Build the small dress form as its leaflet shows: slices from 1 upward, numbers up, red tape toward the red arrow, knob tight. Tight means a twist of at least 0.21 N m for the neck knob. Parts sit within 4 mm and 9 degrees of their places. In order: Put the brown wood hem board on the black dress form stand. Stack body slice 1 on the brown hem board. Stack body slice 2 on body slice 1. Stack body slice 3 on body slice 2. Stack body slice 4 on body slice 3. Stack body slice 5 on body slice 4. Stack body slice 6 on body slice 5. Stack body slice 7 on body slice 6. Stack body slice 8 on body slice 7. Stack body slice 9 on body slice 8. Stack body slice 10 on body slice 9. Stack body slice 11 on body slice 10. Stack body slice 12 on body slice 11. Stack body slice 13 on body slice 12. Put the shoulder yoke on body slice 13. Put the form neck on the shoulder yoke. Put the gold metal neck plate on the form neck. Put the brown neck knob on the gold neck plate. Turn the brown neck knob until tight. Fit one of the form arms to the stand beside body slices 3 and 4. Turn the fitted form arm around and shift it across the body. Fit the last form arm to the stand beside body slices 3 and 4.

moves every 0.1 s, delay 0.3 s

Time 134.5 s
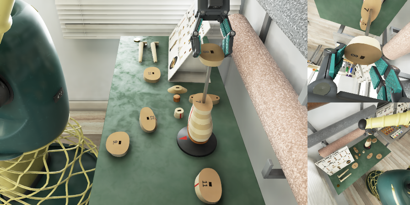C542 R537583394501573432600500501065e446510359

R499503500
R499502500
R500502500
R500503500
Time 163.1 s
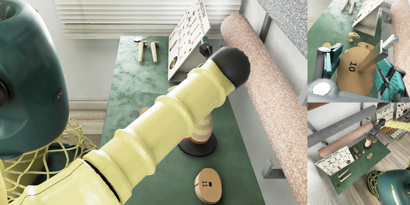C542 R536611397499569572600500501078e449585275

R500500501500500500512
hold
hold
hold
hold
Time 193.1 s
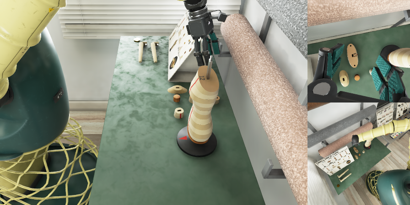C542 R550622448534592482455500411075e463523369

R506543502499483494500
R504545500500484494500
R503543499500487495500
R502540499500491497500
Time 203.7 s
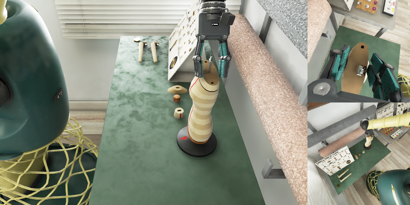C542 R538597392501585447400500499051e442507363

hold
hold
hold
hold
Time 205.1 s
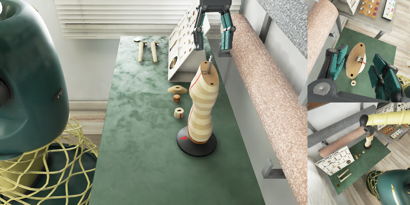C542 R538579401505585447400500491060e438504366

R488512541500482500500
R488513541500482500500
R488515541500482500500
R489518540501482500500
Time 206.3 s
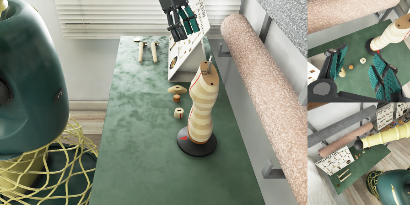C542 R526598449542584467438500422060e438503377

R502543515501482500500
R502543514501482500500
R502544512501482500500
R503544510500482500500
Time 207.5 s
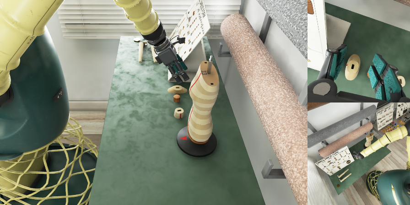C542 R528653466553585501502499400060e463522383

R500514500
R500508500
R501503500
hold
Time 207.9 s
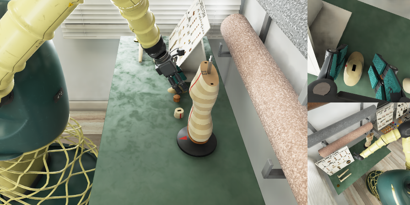C542 R529665466553585502502500400060e468528388

R500500500
hold
R500500500500500500468
hold
hold
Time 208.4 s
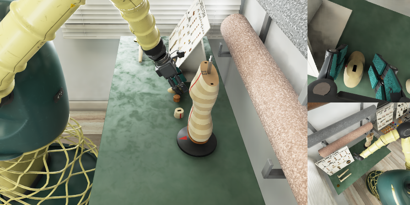C542 R529666466553585502502500400060e468529389

hold
hold
hold
hold
hold
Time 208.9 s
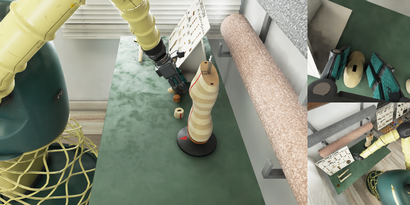C542 R529666466553585502502500400042e469529389

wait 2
R500494499
R500486499
R500477499
R500471500
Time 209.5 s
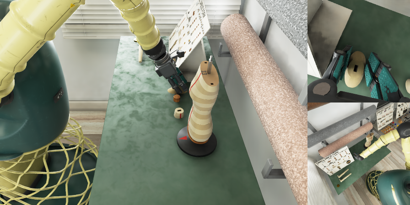C542 R529666466553585501502500400041e468529389

R500463499
R500501500
hold
hold
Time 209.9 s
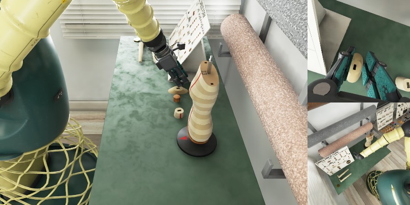C542 R529655466553585502502500400028e465525385

hold
hold
R500502500500500503526
R499503500500500507500
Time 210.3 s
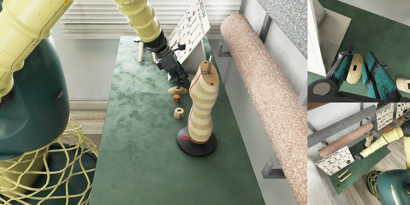C542 R529658466553585501502500400028e465525385

R498503499499500512500
R498505500499499515500
R499505500500499516500
R498505500500500517500
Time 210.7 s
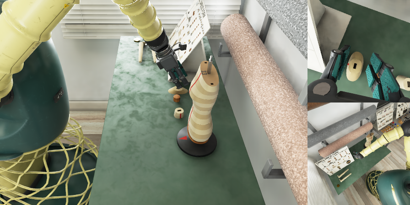C542 R528658466547588501502500400053e467527382

R497504499499500517500
R497505500499499517500
R498507500499499517500
R498511500500499515500
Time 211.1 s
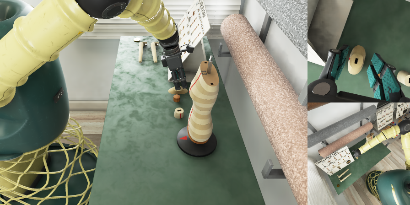C542 R527660466525597501503500400054e475537372

R499515500500500510500
R500516500
R500513500500500501500
R499509500
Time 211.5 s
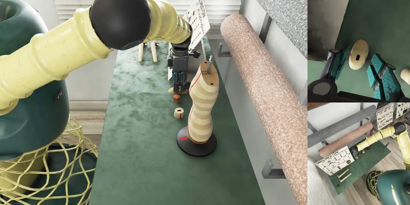C542 R526664465502600501504501400054e484550366

R500505500
hold
hold
hold
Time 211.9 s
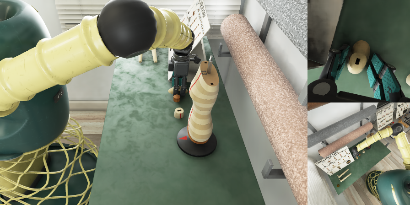C542 R526669465500600500504500400054e487555366

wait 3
R499500500
R499501500
R500501500
R500501500
R500501500
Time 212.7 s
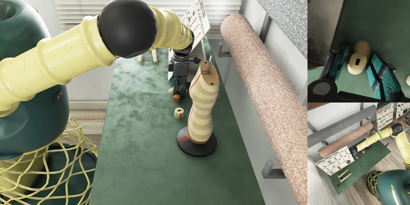C542 R526669465500600500504500400054e487555367

R500500500
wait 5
R500500500500500500485
hold
hold
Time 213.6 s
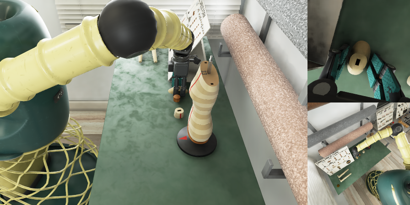C542 R526669465500600500504500400054e487555367

hold
R500501501500500500500
R500501501500500500494
hold
hold
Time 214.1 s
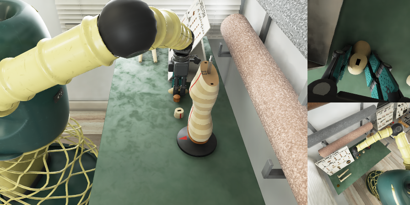C542 R526669465500600500504500400043e487555367

R499499500
R499497500
R500492500
R500487500
R500479499
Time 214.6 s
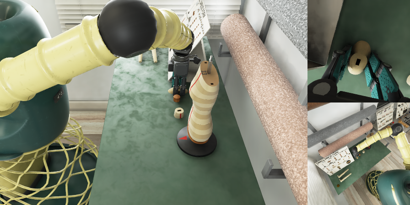C542 R526669465500600500504500400043e487555367

R499471499
R500463498
R500457497
R499454494
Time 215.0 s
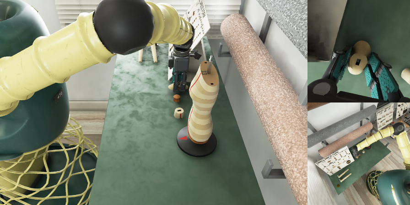C542 R526662465500600500504500400043e485552366

R498454490
R499456487500496500500
R499457486500491500500
R499457485499487501500
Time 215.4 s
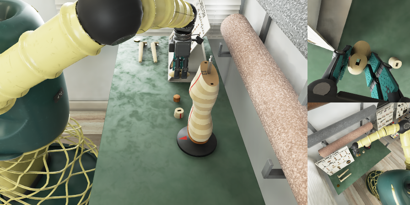C542 R526643463500600500504500400043e480545361

R499457484499483501500
R500458484500481500500
R500458484500481500500
R499457485500481500500
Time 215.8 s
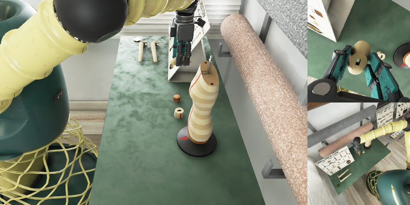C542 R525625457500600500519500402043e474539353

R499457485499481501500
R499458484499481501500
R499459482500481500500
R500459479500480500500
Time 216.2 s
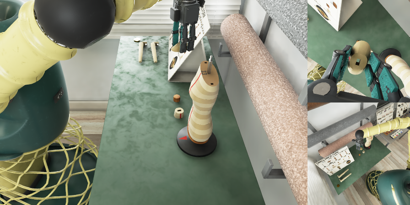C542 R525606450501600501546500411043e470537344

R502461476499481500500
R505465473499481500500
R506468470500481500500
R508473465500481501500
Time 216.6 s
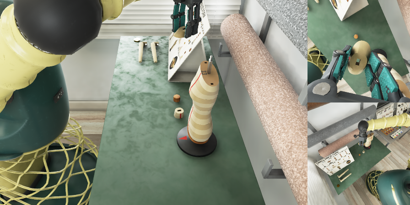C542 R525588441500600501570500429043e467535337

R510479462499481501500
R513489459499481500500
R513496458499481500500
R514503456500481500500
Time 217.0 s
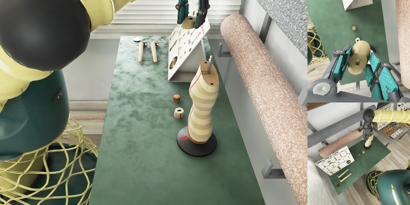C542 R528575427500600501587501451043e464536328

R514506457500481500500
R513509462499482500500
R512512467499485500500
R509514478500489500500
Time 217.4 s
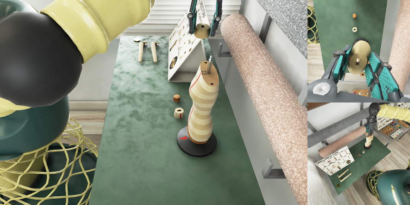C542 R533574409500600501598500478043e462542317

R505515487500492500500
R502512495
R500508499
hold
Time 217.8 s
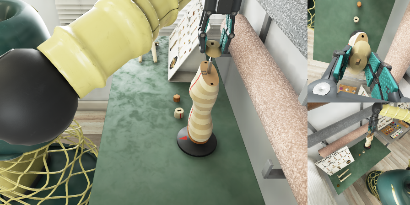C542 R538579396499600501600501499043e462550308

hold
hold
hold
R500500501
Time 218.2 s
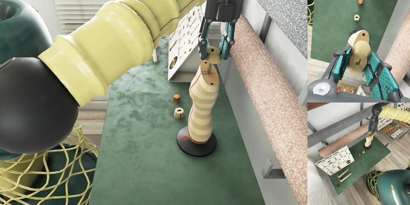C542 R538582395500600500600500501043e462552306

R500501502
hold
R500502501
R500502501500499500500
R500502500
R500502500
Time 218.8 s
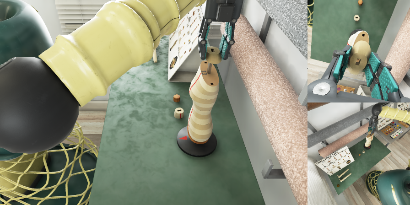C542 R538583396500600500600500501043e462552307

R500503500
R500504501
R500505501
R500504500
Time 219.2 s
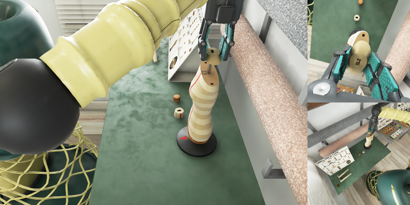C542 R538584396500600500600500501043e462552306

R500503500
R499503500
R499503501
R500502501
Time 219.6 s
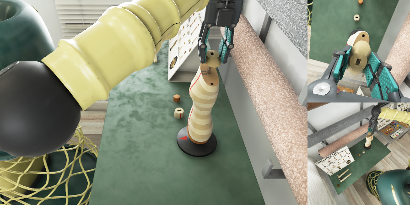C542 R538585396500600500600500501043e462553306

R500502500
R500503500
R500504501
R500504501
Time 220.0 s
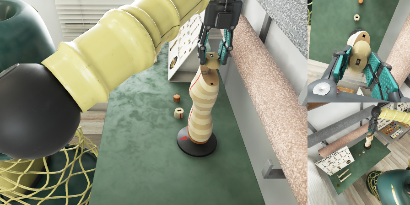C542 R538587396500600500600500501043e462553306

R500505501
R500505501
R500506500
R500505500
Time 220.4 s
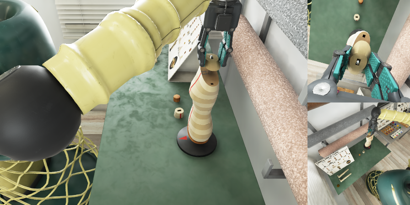C542 R538588396500600500600500501043e462554305

hold
hold
hold
R500502501
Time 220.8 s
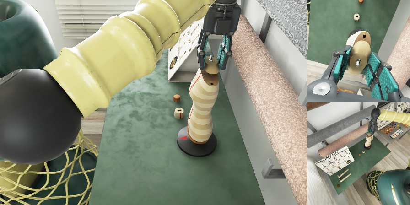C542 R538590396500600500600500501043e463555305

R500504501
R500508501
R499510501
R499509500
R500507500
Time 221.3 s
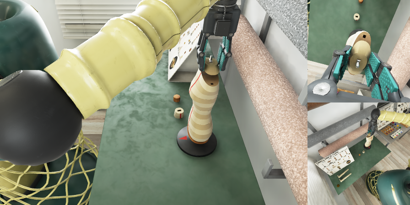C542 R538591396500600500600500501043e463555305

R500505501e502505499
R500503501e502504499
R500502501e501502499
Re500501500
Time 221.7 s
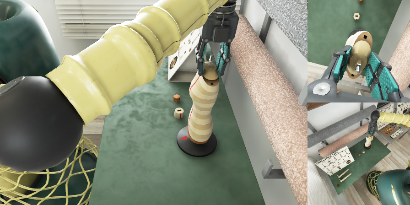C542 R538595396500600500600500501043e463557304

hold
hold
hold
hold
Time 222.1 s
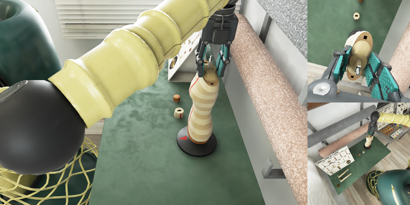C542 R538596396500600500600500501043e463558303

hold
R500500501500500500515
R500500501500500500511
hold
hold
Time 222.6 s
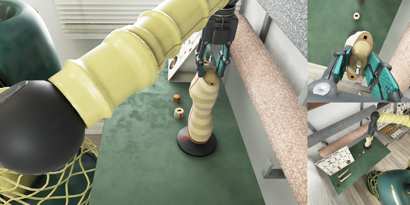C542 R538596396500600500600500501043e463558304

hold
hold
R500494500
R500486500
R500477500
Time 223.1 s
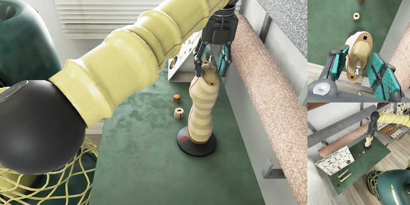C542 R538596396500600500600500501054e464558304

R499471501
R498466503
R495465508500501500500
R487475520501504500500
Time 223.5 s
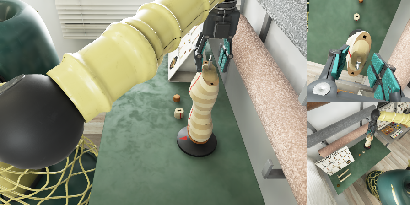C542 R538591396500600500600500502054e463556305

R480489532503508499500
R477500537505512499500
R476504536506516499500e499495502
R478509535507518499500
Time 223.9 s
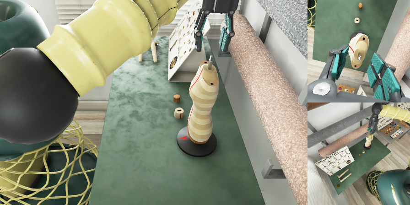C542 R535578400500600501600500499054e461549309

R480515534508518499500
R483523531508518498500
R487529526508519498500
R492535520508519497500
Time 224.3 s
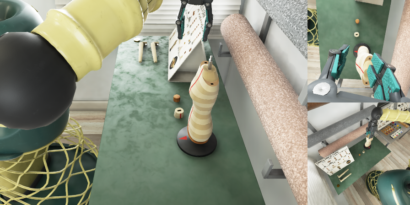C542 R526579415503600509597499477054e461546311

R497540515507518496500
R500543510507518496500
R503544506507518496500
R505544503506518495500
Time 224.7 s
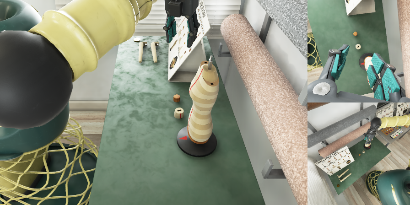C542 R520591427510598517587500451054e460545310

R506543501505518495500
R507543501505518494500e502504499
R507543501505518494500e504504502
R506543500505518493500e505501506
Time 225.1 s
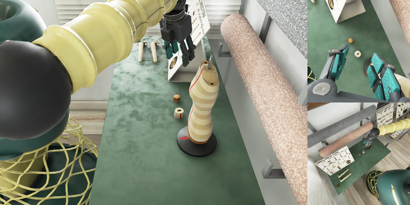C542 R521609430522595522571500430054e460547308

R505543499504518493500e507499510
R505544499503517494500e510501513
R505544499502515494500e513506514
R504544499501511495500
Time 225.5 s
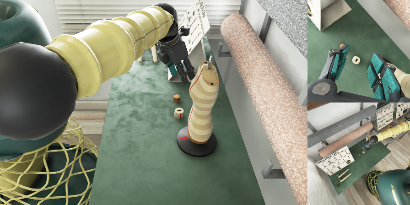C542 R524628430535591520550500414054e461548310

R502543498501508497500
R503541498
R503537499
R502529499
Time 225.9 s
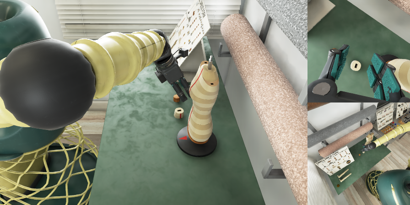C542 R526646430546587514531500405054e467551315

R501522499
R500514499
R500509499
hold
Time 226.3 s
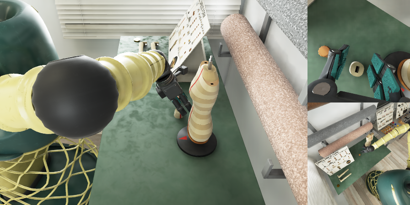C542 R528662430548587513527500404054e473558318

hold
hold
R500500501500500500465
hold
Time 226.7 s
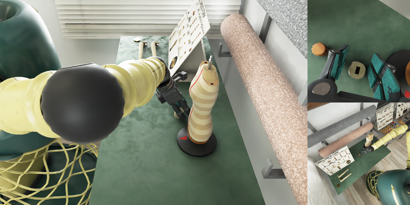C542 R528666429548587513527500404054e475561318

hold
hold
hold
hold
